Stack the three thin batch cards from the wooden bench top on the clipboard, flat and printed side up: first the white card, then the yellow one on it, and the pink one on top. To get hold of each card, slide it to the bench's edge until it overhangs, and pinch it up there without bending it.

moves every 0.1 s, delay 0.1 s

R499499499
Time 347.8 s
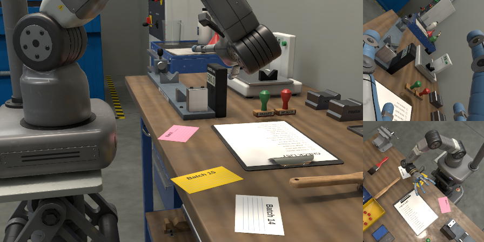C517 R522529481491507599599487510126t500427623i572500623m500572623r428500623e482475436

hold
R498501499498500502500
R496503498496500504500
R495505496493499506500
R494508495489499509500
R493511492486500512500
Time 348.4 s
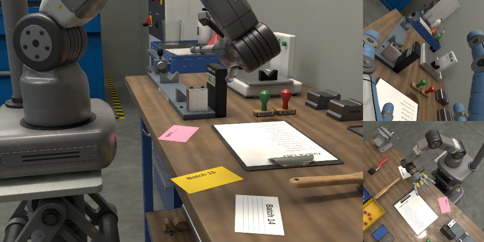C517 R522531481490512599599493511126t500427623i572500623m500572623r428500623e482474436

R491514489483501514500
R491516486480503515500
R491518482477505516500
R491519476475507517500
R492519470472510517500
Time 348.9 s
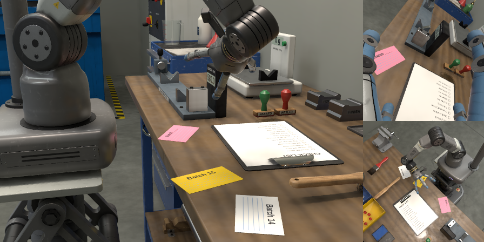C517 R518540474487541590597522504126t500427623i572500623m500572623r428500623e477470436

R494519465470513516500
R496517459468517514500
R499513453467521511500
R502509448466525508500
R504506444467528504500
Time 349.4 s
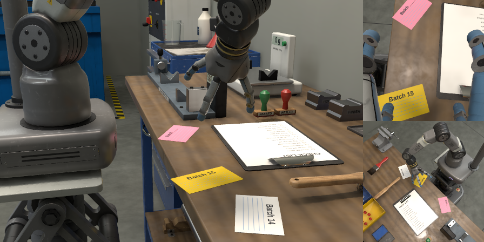C517 R516551453491581558583538459126t500427623i572500623m500572623r428500623e469464437

R507502442469531500500
R509497442472533495500
R510494444475534491500
R508495448479534488500
R505498453483534486500
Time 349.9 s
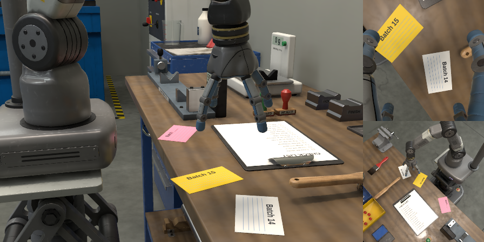C517 R521552422513599507542501409126t500427623i572500623m500572623r428500623e459459439

R504499459488533483500
R505497465492530480500
R505495472496527478500
R505493479500524477500
R505492485504520477500
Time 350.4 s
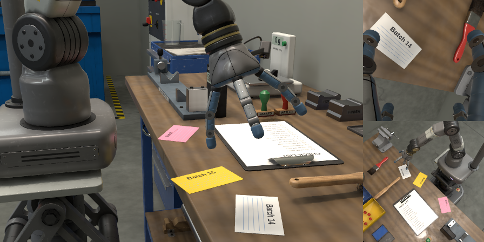C517 R525551400538589474481480404126t500427623i572500623m500572623r428500623e455457439

R506492491507517477500
R505491496509514478500
R505490502511511480500
R504491506514509481500
R503493509515507482500
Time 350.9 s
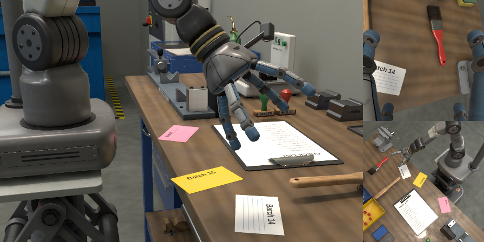C517 R529546396563572469450507414126t500427623i572500623m500572623r428500623e452456438

R502493511515505484500
R501493513515504487500
R500494513514503489500
R499495512513502491500
R499496511512501493500
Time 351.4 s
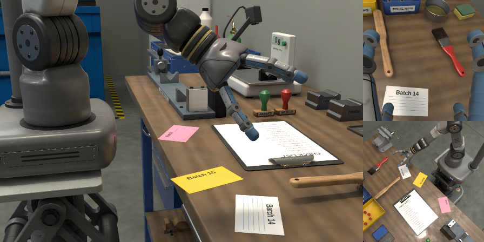C517 R530542403578559481449544426126t500427623i572500623m500572623r428500623e449456439

R499496509509500495500
R499497506507500497500
R499498504504500498500
hold
R500499500
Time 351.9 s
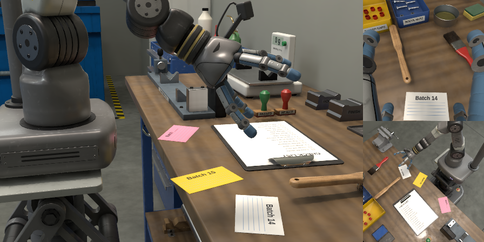C517 R530541408583555489452559435126t500427623i572500623m500572623r428500623e448456439

hold
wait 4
R499498499
hold
hold
R503508498501500500500t500502500i498500500m500498500r502500500
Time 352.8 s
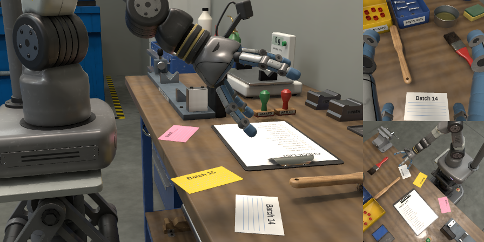C517 R530540408583555489452559435126t500427623i572500623m500572623r428500623e448456439

R508519496501501501500t500512500i488500500m500488500r512500500
R515532494501501503500t500512500
R519542492500500505500t500510499i490500499m500490499r510500499
R521548491500500505500t500507499i490500499m500490499r510500499
R520549491501501504500t500506500i489500500m500489500r511500500
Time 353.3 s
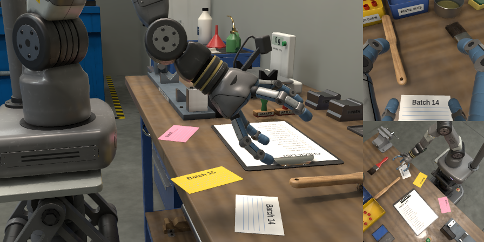C517 R537556405580559489449557435105t500441623i559500623m500559623r441500623e461461431

R516547493501501503500t500505500i488500500m500488500r512500500
R511542495500500503500t500505500i488500500m500488500r512500500
R505530497t500507500i488500500m500488500r512500500
R500517499t500508500i489500500m500489500r511500500
R498507500t500509500i495500500m500495500r505500500
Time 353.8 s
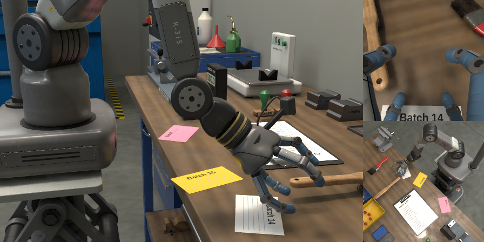C517 R544578402577563489446555436078t500450623i542500623m500542623r458500623e479477421

Rt500509500i496500500m500496500r504500500
Rt500504500
Rt500508499i485500497m500485497r515500497
Rt500505500i498500500m500498500r501500500
R499500500i496500499m500496499r504500499
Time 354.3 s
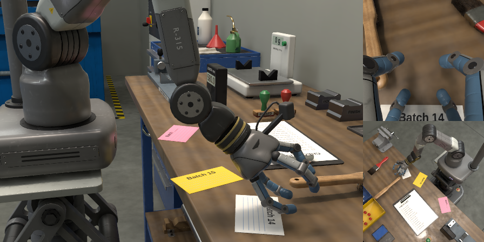C517 R544579402577563489446555436055t500462623i531500622m500531622r469500622e480479421

R499502500i506500501m500506501r495500501
R499503501r496500501
R499504501i504500501m500504501
R499505501
R500504501
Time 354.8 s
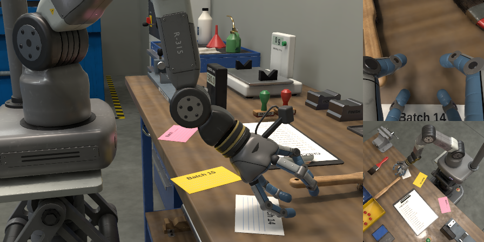C517 R543581403577563489446555436058t500464623i535500623m500535623r465500623e481480420

R500504501
R499505500
R499505500
R499505500
R499505500
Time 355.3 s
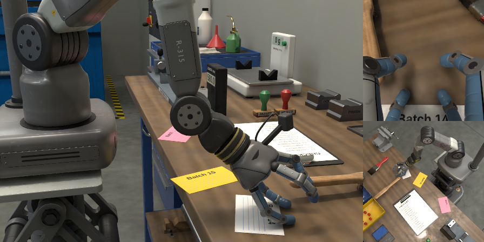C517 R544584403577563489446555436058t500464623i536500623m500536623r464500623e482482419

R499499500
R499498500
hold
hold
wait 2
R497500500
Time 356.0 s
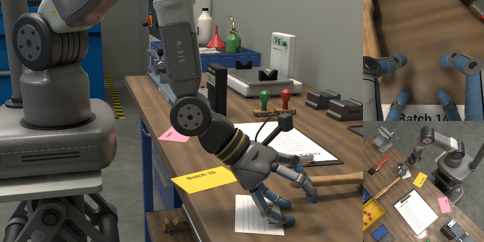C517 R544584403577563489446555436058t500464623i536500623m500535623r465500623e483483419

R495500501
R489500502500498500500
R484500502500495500500
R480500501500492500500r498500500
R479500501501490500500
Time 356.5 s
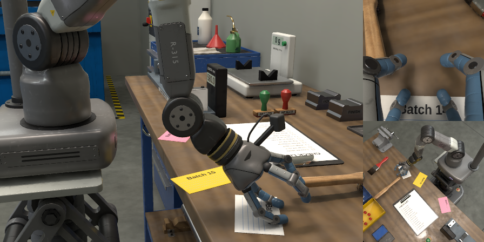C517 R540584404577563491448555434057t500464623i536500623m500535623r466500623e481482418

R479500501501491500500m500502500r497500500
R479500501500493500500
R478500500m500503500r497500500
R478500499
R478500499m500504501r496500501
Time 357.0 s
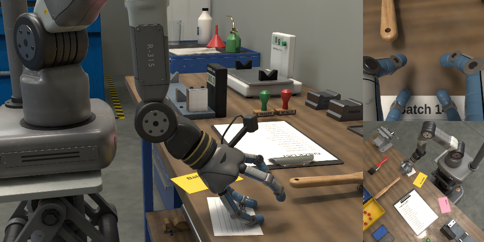C517 R530584404578563502457555428057t500464623i536500623m500534623r466500623e475481412

R479500500
R482500500r496500501
R486499500
R493493500r496500501
R499486499
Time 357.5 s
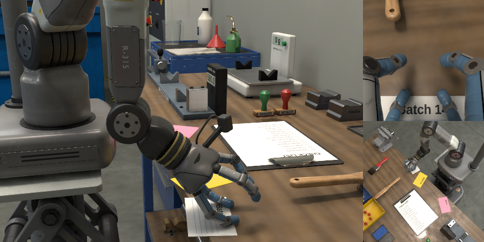C517 R519584404578563502457555428058t500464623i536500623m500535623r465500623e471480408

R500488500m500500499r500500499
Rm500498499r502500499
R500499500
Rm500499500
hold
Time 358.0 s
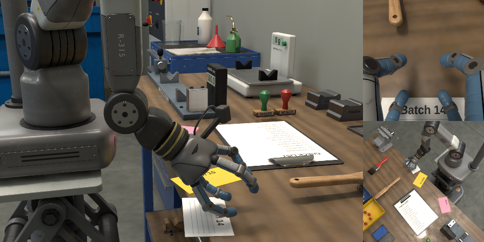C517 R519580404578563502457555428059t500464623i536500623m500536623r463500623e469477410

hold
R489499494500498496500t500510500i495500500m500490500r511500500
R478498488500497492500
R467498483501495488500t500505500i495500500m500495500r505500500
R460498480501494485500t500503500i495500500m500496500r504500500
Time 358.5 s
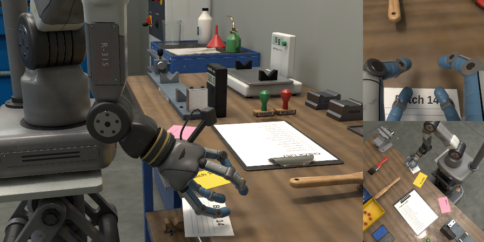C517 R513580401582557504464558427043t500472623i532500623m500528623r472500623e465479405

R457499478502494484500i495500500
R459500479502494484500t500503499i496500499m500496499r505500499
R468505485502495484500t500510496i487500495m500486495r513500495
R480512492503496484500t500500501i498500500m500500501r500500501
R489517496503496484500t500497501i501500501m500503501r496500501
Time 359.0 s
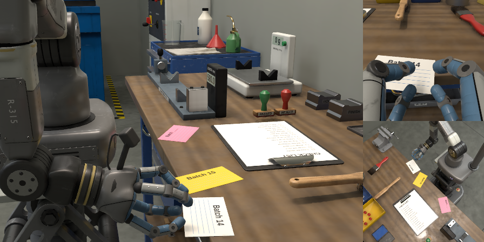C517 R494581391594530515490568427027t500479621i522500621m500520621r480500621e441493387

R494519498503497484500t500495502r494500502
R499519500503498485500
R503516502502498486500
R510510504501499490500
R516505504501500495500
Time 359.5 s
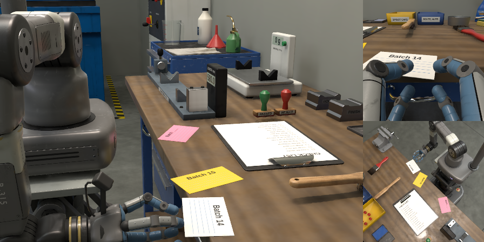C517 R493590391598502521514571431038t500474623i525500623m500525623r475500623e436519380

R516502503
R511500503
R505499502
hold
hold
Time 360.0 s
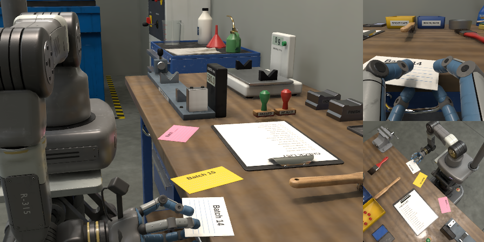C517 R499590392598499521515571431038t500474623i525500623m500526623r475500623e443523380

R500499500t500505500i496500500m500496500r504500500
hold
Rt500505500i496500500m500496500r504500500
Rt500505500i496500500m500496500r504500500
Rt500505500i496500500m500496500r504500500
Rt500505500i496500500m500496500r504500500
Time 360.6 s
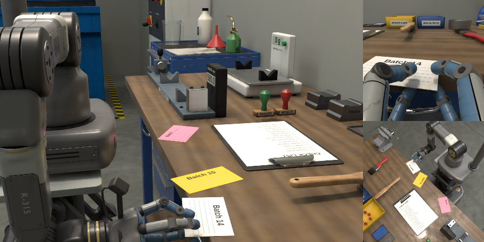C517 R499590392598499521515571431027t500480623i521500623m500521623r479500623e443523380

Rt500505500i495500500m500496500r504500500
Rt500505500i495500500m500496500r505500500
Rt500505500i495500500m500496500r505500500
Rt500505500i495500500m500495500r505500500
Rt500505500i495500500m500495500r505500500
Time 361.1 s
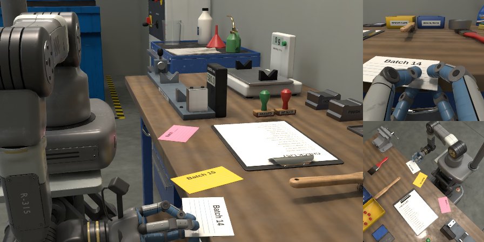C517 R499590392598499521515571431014t500488623i515500623m500516623r485500623e443523380

Rt500505500i495500500m500495500r505500500
Rt500505500i495500500m500495500r505500500
Ri495500500m500495500
R500498501t500500499i494500499m500494499r500500499
R502494501500500501500t500503498i497500498m500497498r504500498
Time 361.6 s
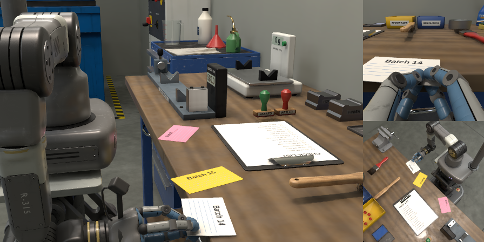C517 R499590392598499521515571431003t500493624i509500624m500510624r490500624e443523380

R504489501500500502500t500508496i492500495m500494496r509500495
R507481503499500503500t500511494i488500492m500489493r514500493
R510474507499500504500t500512494i486500491m500487492r515500492
R516474516499500505500i486500492
R521479525499500506500m500488493
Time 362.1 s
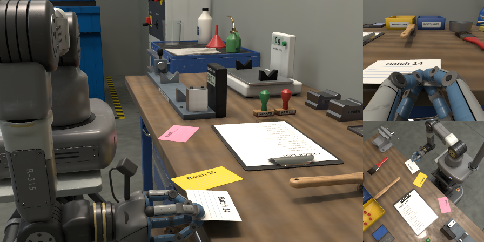C517 R502583394598504521512571430000t500494624i507500623m500508622r492500623e446512381

R526484533499499506500
R528488539499499505500
R529490542498500505500
R529490543498500505500
R529489543499500505500
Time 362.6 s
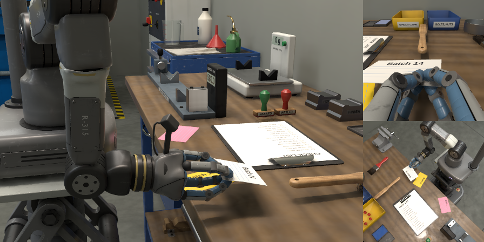C517 R516575412597515521504570429000t500494624i507500623m500507622r492500623e465499391

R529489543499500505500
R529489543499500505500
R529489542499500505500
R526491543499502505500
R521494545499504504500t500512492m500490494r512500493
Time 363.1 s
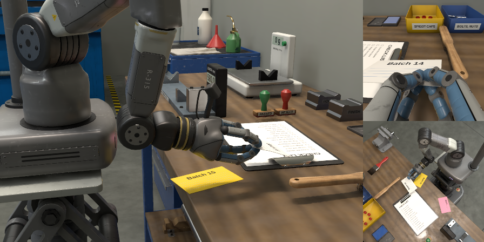C517 R532570435595525520498568427000t500494624i507500623m500507622r493500623e486488418

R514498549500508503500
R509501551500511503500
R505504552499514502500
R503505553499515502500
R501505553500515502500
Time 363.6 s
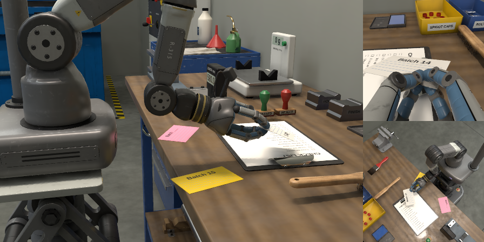C517 R540570461595531505482567428000t500494623i507500623m500507622r493500623e491484459

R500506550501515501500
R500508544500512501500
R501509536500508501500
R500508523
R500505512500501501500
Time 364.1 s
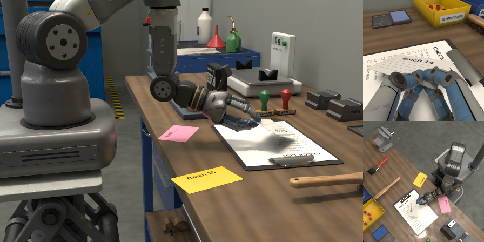C517 R540575486593533484465566434000t500494623i507500623m500507622r493500623e479488488

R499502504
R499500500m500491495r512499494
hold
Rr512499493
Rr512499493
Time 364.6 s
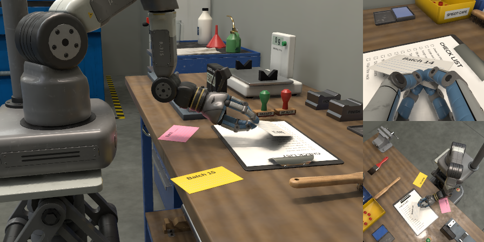C517 R540577490592534483463566435000t500494623i507500623m500507622r493500623e478490491

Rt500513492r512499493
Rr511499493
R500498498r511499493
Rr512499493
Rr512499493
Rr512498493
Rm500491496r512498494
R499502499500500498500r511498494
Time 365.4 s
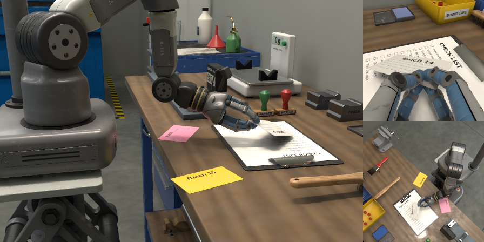C517 R541576489592534483463566434000t500494623i507500623m500507622r492500623e479490490

R499507500500498495500r512498493
R499510501499497493500m500491495r512498493
R499511501499497492500r512498494
R499508500499497493500r511498494
R499503499r511498494
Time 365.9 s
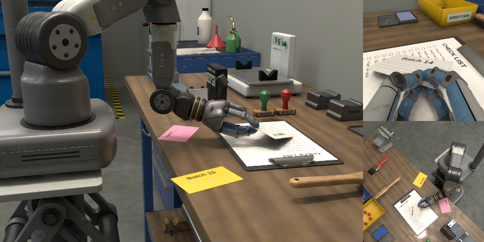C517 R541580490596526486472568433000t500494623i507500623m500507623r492500623e481498493

R499500499r512498493
Rr512498493
Rr511498493
Rr511498494
Rt500510494i490500494m500493496r509498495
R499497498501500503500t500504498i496500498m500498499r503499499
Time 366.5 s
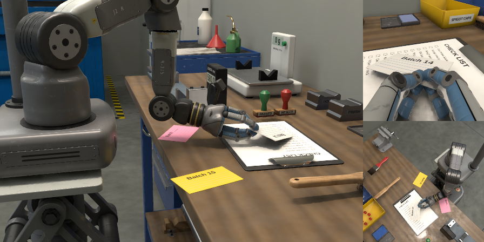C517 R541582490597523487475569432000t500494623i507500623m500507623r492500623e482500494

R499496498501500506500t500499500i501500500m500501500r499500500
R499496498502500510500t500497500i503500500m500503500r497500500
R497496497502500514500t500495500i505500500m500505500r495500500
R491497493502500515500t500482498i517500499m500518499r483500499
R483497488502500514500t500474498i528500499m500529500r472500499
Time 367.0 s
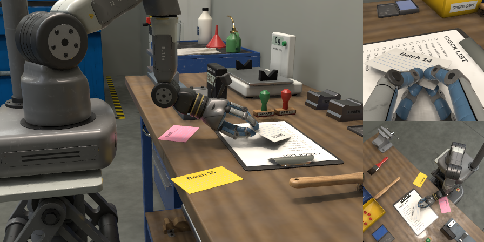C517 R540581490591539488463565433008t500489624i511500623m500511623r488500623e480492490

R474493483502500513500t500477499i522500500m500522500r478500500
R470488479502500511500t500488500
R478484476501497509500m500504500
R491482475500492507500
R505483474500488505500
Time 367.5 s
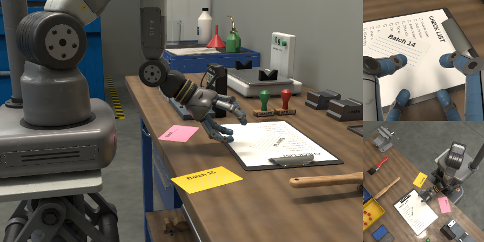C517 R528576480582557492453558433057t500464623i535500623m500535623r465500623e475477481

R515485473501485503500
R517488472501483501500
R513491471500482501500
R503496469499481501500
R494501468499481501500
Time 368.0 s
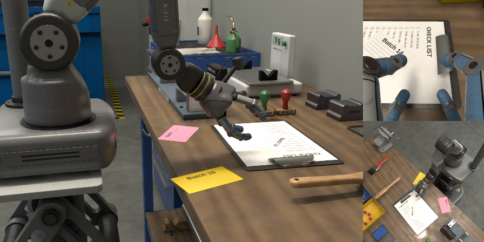C517 R534570466578561516472556422057t500464623i536500623m500535623r464500623e476468457

R488505468500482501500
R486507469500484501500
R487513476500487501500
R491518484500491501500
R496518492500495501500
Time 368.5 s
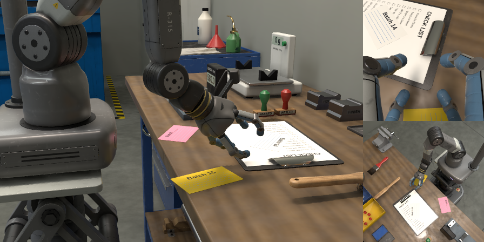C517 R528575451569563536494555417057t500464623i536500623m500535623r464500623e478471435

R499514498
R499507500
R499501500
hold
hold
hold
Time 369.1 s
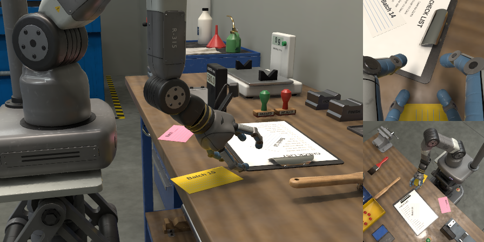C517 R528580450567563538496555417057t500464623i536500623m500535623r464500623e482476431

hold
R500499501
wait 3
R499500499
R499503499
R499504499
R499504500
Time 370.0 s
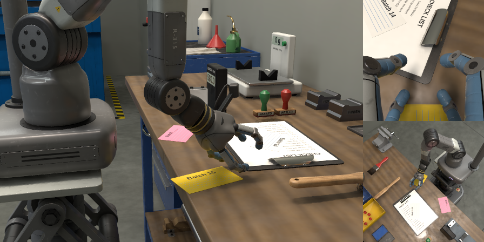C517 R528581450567563538496555417057t500464623i536500623m500535623r464500623e483477431

R498505500
R499505500
R499505499
R499505500
R499499500
